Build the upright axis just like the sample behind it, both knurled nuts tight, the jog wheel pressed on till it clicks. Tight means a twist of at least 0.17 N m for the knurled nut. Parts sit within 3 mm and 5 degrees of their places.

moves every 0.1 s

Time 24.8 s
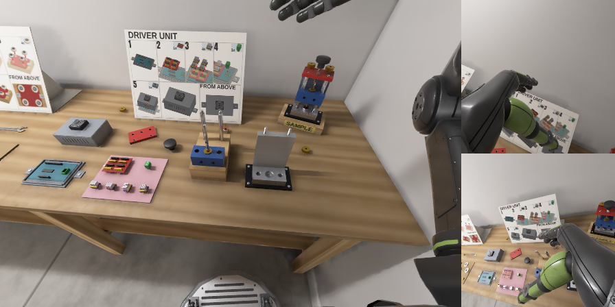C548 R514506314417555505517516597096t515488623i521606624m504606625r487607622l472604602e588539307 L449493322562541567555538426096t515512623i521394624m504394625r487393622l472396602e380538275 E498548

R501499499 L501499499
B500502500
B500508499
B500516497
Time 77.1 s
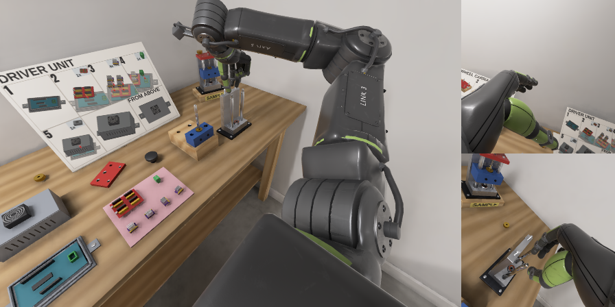C545 R503563387505599510545488589022t515528624i523565626m506566625r490541566l479539559e562530343 L397494254492541591592538491096t515512623i521394624m504394625r487393622l472396602e385539170 E450545

hold
R496495492501501503500t500488501i501512500m500512500
R489489480503503509500t500476501i501524500m500524500
R485487472505504514500t500467500i500533500m500533500
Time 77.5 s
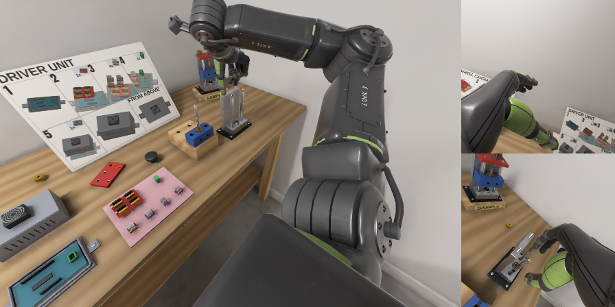C545 R499561382497599514548490587056t515512625i524583627m506583626r490540566l479539559e562530343 L397494254492541591592538491096t515512623i521394624m504394625r487393622l472396602e385539170 E450545

R484490470506504515500t500471498i499526499m500529499
R485498471506504515500t500482497
R486507474506505514500i500506498
R488516477506505514500
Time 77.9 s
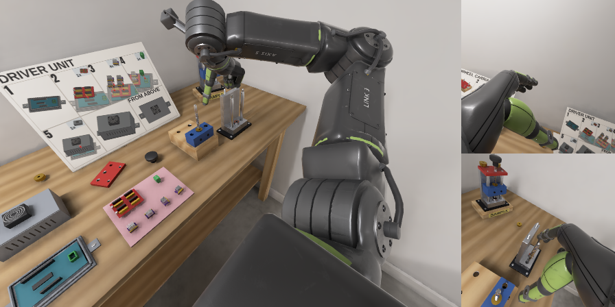C545 R492561371477594524556492583096t515489623i523603625m506606625r490540566l479539559e563531343 L397494254492541591592538491096t515512623i521394624m504394625r487393622l472396602e385539171 E450545

R489522479506504515500
R489526480506504514500
R489529480506504514500e497505503
R490532480507504514500e493504504
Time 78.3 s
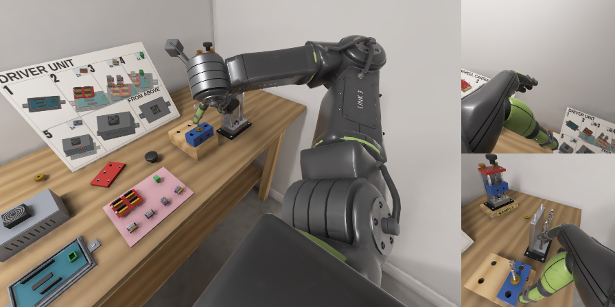C545 R486573363460585535562497578096t515488623i523603625m506606625r490540566l479539559e562534344 L397494254492541591592538491096t515512623i521394624m504394625r487393622l472396602e385539171 E450545

R490532481507504514500e488505506
R492525485505503511500e487504506
R496512492502502506500
hold
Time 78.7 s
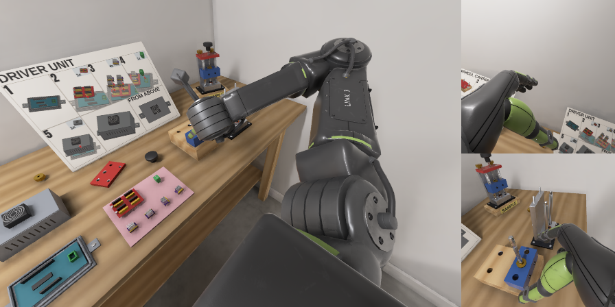C545 R483581358451577542565500576096t515488623i523603625m506606625r490540566l479539559e558535346 L397494254492541591592538491096t515512623i521394624m504394625r487393622l472396602e385539171 E450545

R501499500500500500500
hold
hold
hold
R494509505
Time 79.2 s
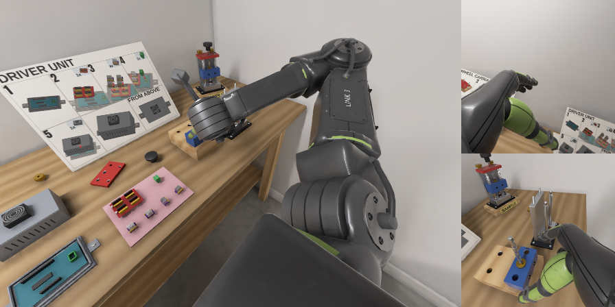C545 R483581358451577542565500576096t515488623i523603625m506606625r490540566l479539559e558535346 L397494254492541591592538491096t515512623i521394624m504394625r487393622l472396602e385539171 E450545

R487519510
R487520510
R490515507
R493511505
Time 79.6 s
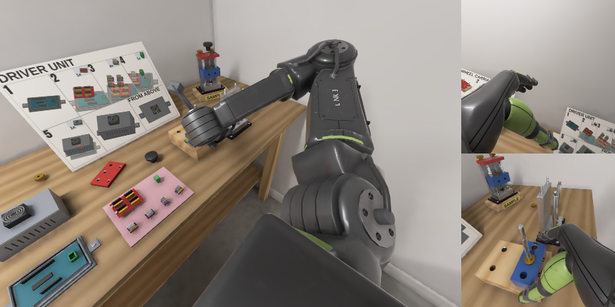C545 R479589362451577542565500576096t515488623i523603625m506606625r490540566l479539559e553536348 L397494254492541591592538491096t515512623i521394624m504394625r487393622l472396602e385539171 E450545

R495509504
R497505503
hold
hold
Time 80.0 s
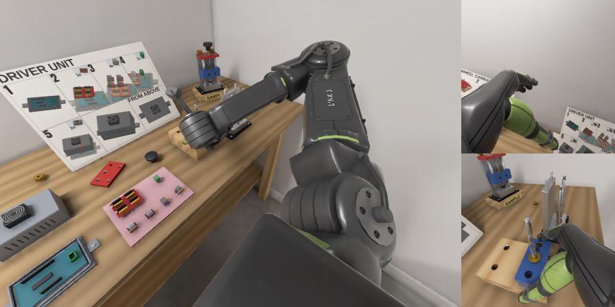C545 R477592364451577542565500576096t515488623i523604625m506606625r490540566l479539559e551537349 L397494254492541591592538491096t515512623i521394624m504394625r487393622l472396602e385539171 E450545

Rt500510502i500495501m500493501
Rt500511501i500489500m500487500
Rt500510501i500497500m500488500
Rt500506501i500506499m500495500
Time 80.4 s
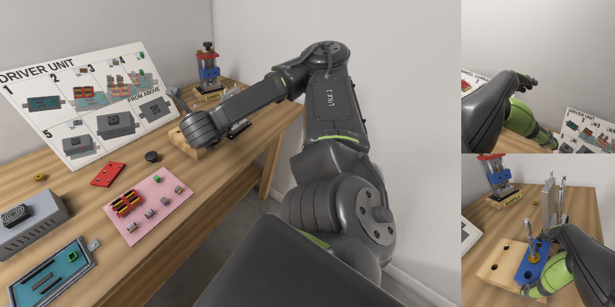C545 R477592364451577542565500576084t515497624i524597626m506596625r490540566l479539559e551537349 L397494254492541591592538491096t515512623i521394624m504394625r487393622l472396602e385539171 E450545

R500498499t500504501i500504500
R501494499t501517501i500492501m500493500r500500499l500500499
R501489499t501531499i499483502m500485499r500500497l500500497
R501487500t503540496i499480501m500479498
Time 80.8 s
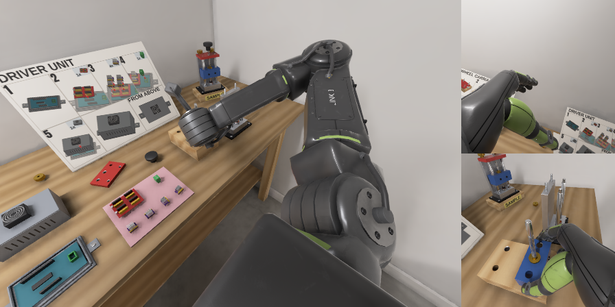C545 R477589364451577542565500576081t514501624i523596626m506596625r490540564l478539557e551536349 L397494254492541591592538491096t515512623i521394624m504394625r487393622l472396602e385539170 E450545

R500485500i499483501m500478497r500500497l501501497
R501480499i499483501r500500497l501501498e502491496
R501476499m500478498l501501498
R501475498r500500497l500500498
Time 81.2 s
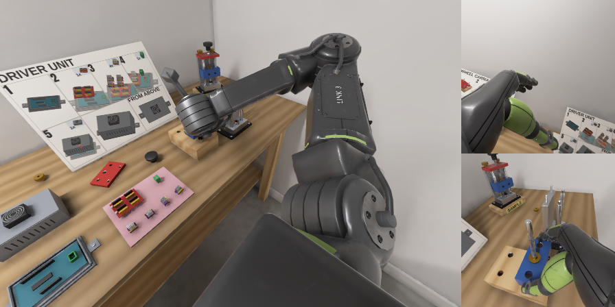C545 R477582364451577542565500576080t514501625i523596626m506596625r490540561l479540554e553533347 L397494254492541591592538491096t515512623i521394624m504394625r487393622l472396602e385539171 E450545

R501477499
R500484499r500501497l500500498
hold
hold
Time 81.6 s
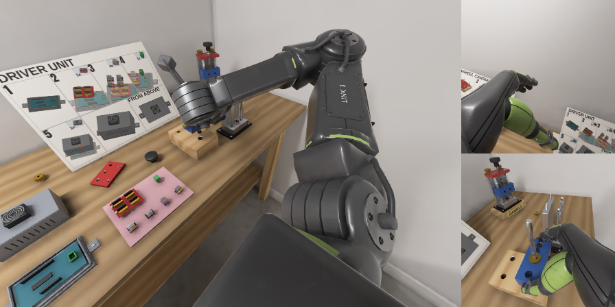C545 R477577364451577542565500576080t514501625i523596626m506596625r490541558l478540552e554532347 L397494254492541591592538491096t515512623i521394624m504394625r487393622l472396602e385539171 E450545

Rr500501498l500501499
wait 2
R514483505r500502499l500501499
R526469511
R533463513
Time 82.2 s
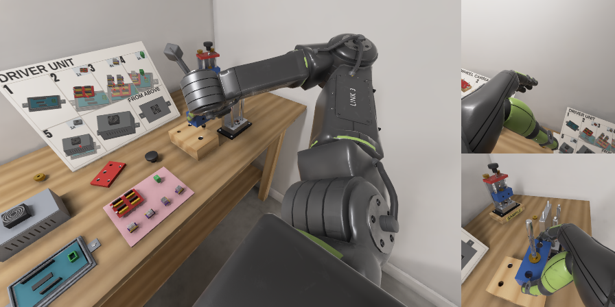C545 R482571366451577542565500576080t514501625i523596626m506596625r490543556l478542551e562534345 L397494254492541591592538491096t515512623i521394624m504394625r487393622l472396602e386539170 E450545

R533464512
R534467514
R536472516
R539482517
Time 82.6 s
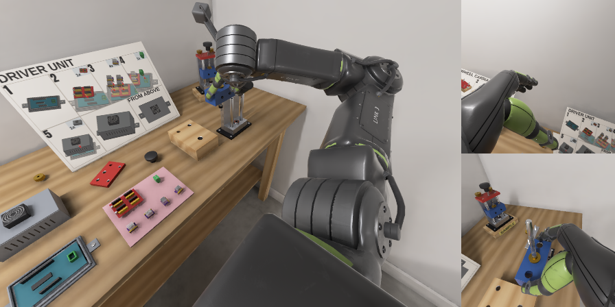C545 R497558373451577542565500576080t514501625i523596626m506596625r490543555l478542551e575544339 L397494254492541591592538491096t515512623i521394624m504394625r487393622l472396602e385539171 E450545

R541492518
R542502518
R539509518500501499500
R524510518
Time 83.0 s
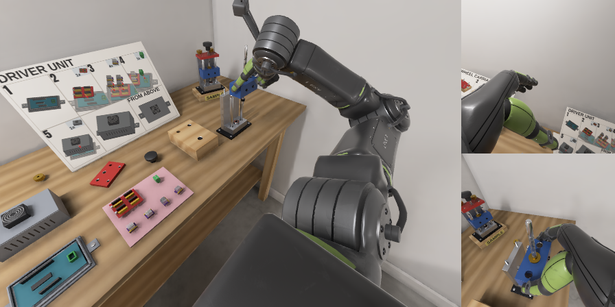C545 R514558380451577542565500576080t514501625i523596626m506596625r490543555l478542551e585560332 L397494254492541591592538491096t515512623i521394624m504394625r487393622l472396602e385539170 E450545

R508507517
R497502510501500500500
R496500504
hold
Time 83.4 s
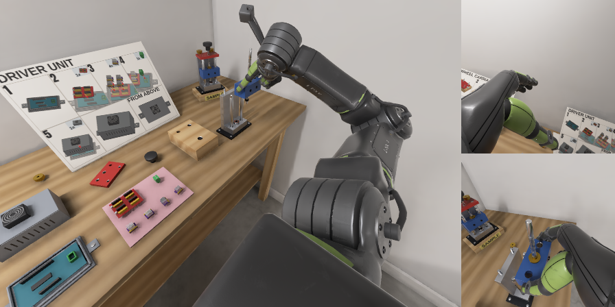C545 R516561386452577542565500576080t514501625i523596626m506596625r490543555l478542551e586562331 L397494254492541591592538491096t515512623i521394624m504394625r487393622l472396602e385539170 E450545

hold
hold
R491498505
R483498511
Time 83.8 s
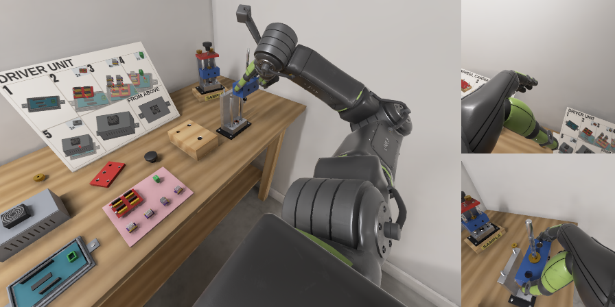C545 R513561388452577542565500576080t514501625i523596626m506596625r490543555l478542551e586561332 L397494254492541591592538491096t515512623i521394624m504394625r487393622l472396602e385539171 E450545

R481500513
R483501512501500500500
R490502506
R497503501
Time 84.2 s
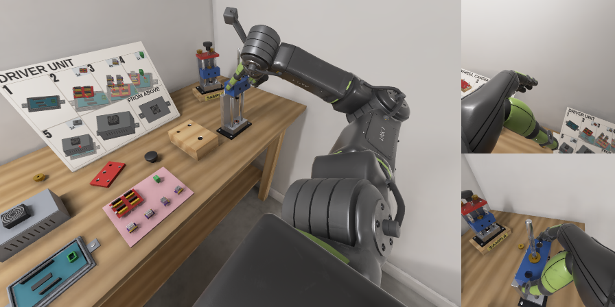C545 R508563392452577543565499576080t514501625i523596626m506596625r490543555l478542551e583555335 L397494254492541591592538491096t515512623i521394624m504394625r487393622l472396602e385539170 E450545

R500504498
R500504498
R500504498
R500503499
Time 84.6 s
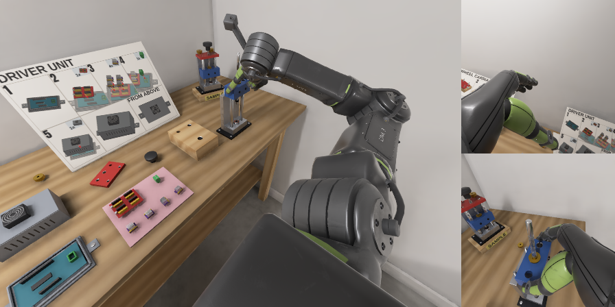C545 R508565392452576543565499576080t514501625i523596626m506596625r490543555l478542551e583556334 L397494254492541591592538491096t515512623i521394624m504394625r487393622l472396602e385539170 E450545

R500503499
R500504499
hold
hold
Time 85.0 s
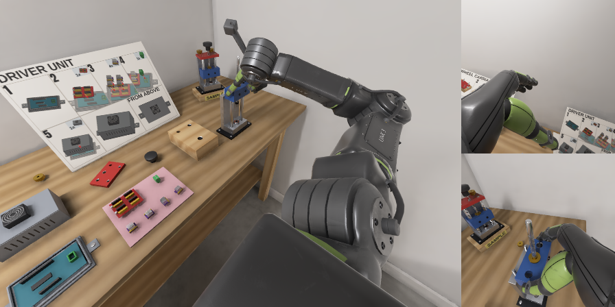C545 R508567392452576543565499576080t514501625i523596626m506596625r490543555l478542551e583557334 L397494254492541591592538491096t515512623i521394624m504394625r487393622l472396602e385539170 E450545

hold
R500507498
R500517498
R500522499
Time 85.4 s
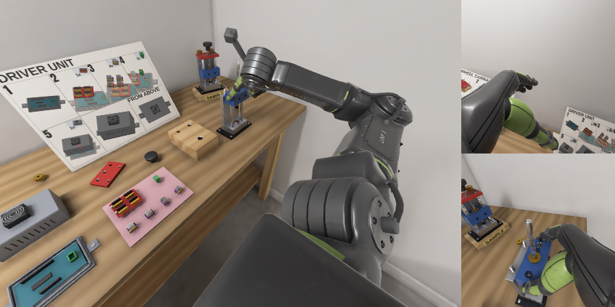C545 R508573392452576543566499576080t514501625i523596626m506596625r490543555l478542551e584558333 L397494254492541591592538491096t515512623i521394624m504394625r487393622l472396602e385539170 E450545

R500522499
R500522499
R500520499
R500516499
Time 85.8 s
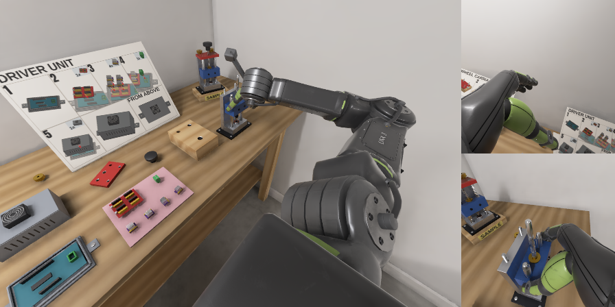C545 R508582392452576543565500576080t514501625i523596626m506596625r490543555l478542551e586560331 L397494254492541591592538491096t515512623i521394624m504394625r487393622l472396602e385539170 E450545

R500511498
R500508498
R500508499
R500504499
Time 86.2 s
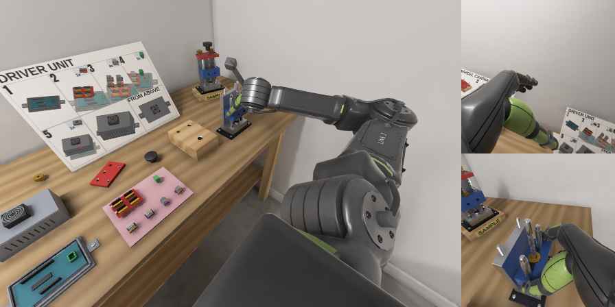C545 R508587392451576543565499576080t515501625i523596626m506596625r490543555l478542551e587560331 L397494254492541591592538491096t515512623i521394624m504394625r487393622l472396602e385539171 E450545

hold
Rt502537496i499482502
hold
Rt501528498i499486501m500483499
Rt500509500i500495500m500494500
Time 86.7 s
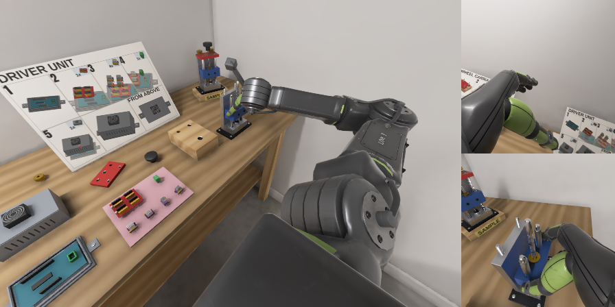C545 R508587392451576543565499576080t515501624i523596626m506596625r490543555l478542551e587560331 L397494254492541591592538491096t515512623i521394624m504394625r487393622l472396602e385539171 E450545

R499499500t500499500i500501500m500501500
Rt500497500i500504500m500503500
Rt500496500i500504500m500505500
Rt500489499i500507499m500510500r500498504l501498503
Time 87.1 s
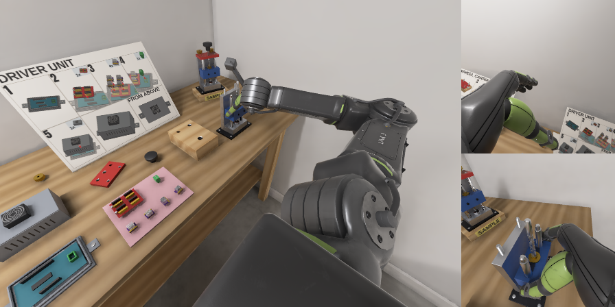C545 R508587392452576543565499576090t515496624i524601626m506600625r490543556l478542551e587560331 L397494254492541591592538491096t515512623i521394624m504394625r487393622l472396602e385539171 E450545

R500498499m500508500l501497505
R502496498m500504500r500498507l501498506
R503493497r500500504
R503492496r500500502l500500504
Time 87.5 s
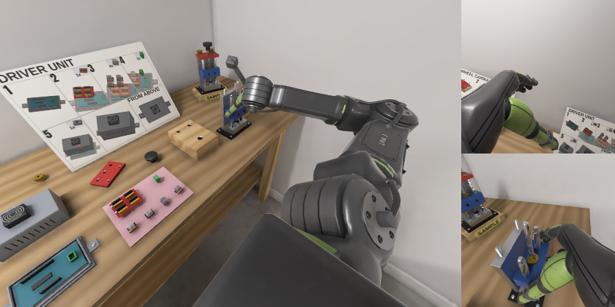C545 R509585392452576543566499576096t515488623i524605624m506607625r490541562l479540557e587561330 L397494254492541591592538491096t515512623i521394624m504394625r487393622l472396602e385539171 E450545

R503490495r500500502l500500502
R507483493l500500502
R512475489r500500502
R514471487r500500502e504511494
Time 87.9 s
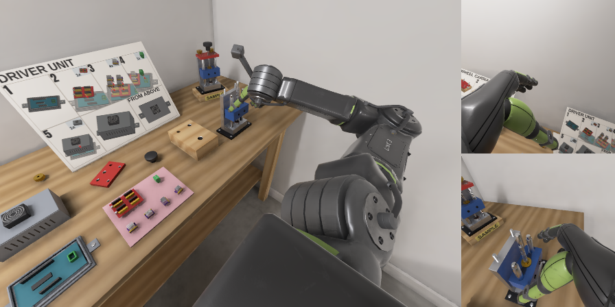C545 R513577388452576543565499576096t515487623i524605624m506607625r490541564l478539559e589563328 L397494254492541591592538491096t515512623i521394624m504394625r487393622l472396602e385539171 E450545

R513472488
R507483493r500499501
R502494497
hold
hold
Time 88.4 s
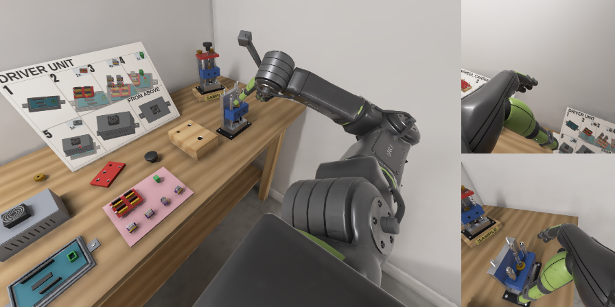C545 R516571386452576543565499576096t515487623i524605624m506607625r490540566l479539559e589565327 L397494254492541591592538491096t515512623i521394624m504394625r487393622l472396602e385539171 E450545

hold
hold
R499499500
hold
R499499500
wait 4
R499498500 L499498499
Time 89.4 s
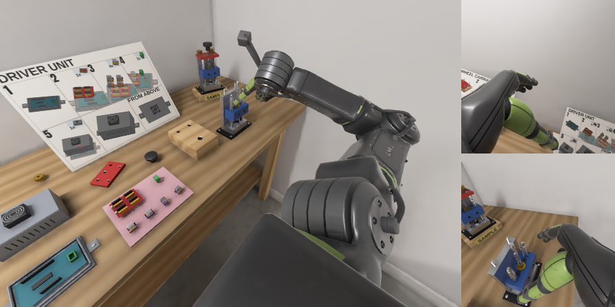C545 R515571386452576543565499576096t515487623i524605624m506607625r490540566l479539559e589565328 L397494254492541591592538491096t515512623i521394624m504394625r487393622l472396602e385539171 E450545

R499493500e500494500 L499493499e500494500
R500486499e500487500 L500487499e500487500
R500480499e500482500 L500481500e500481500
R500475499e499479501 L499476500e500477502
